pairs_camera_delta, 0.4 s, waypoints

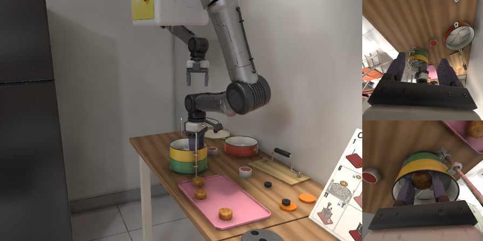R 62 99 1325, 1 96 27, -46 25 -85, 39. L 76 -171 1545, -2 99 14, 98 4 -21, 70. Base. Camera 562, -1 -96 -27

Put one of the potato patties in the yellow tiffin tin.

R: position x=+0 y=+16 z=+5 grip=-2 | L: position x=+0 y=+0 z=+0 rotation rx=+0.0 ry=+0.3 rz=+0.0 | base forward=+0 left=+0 turn_left=+0.0
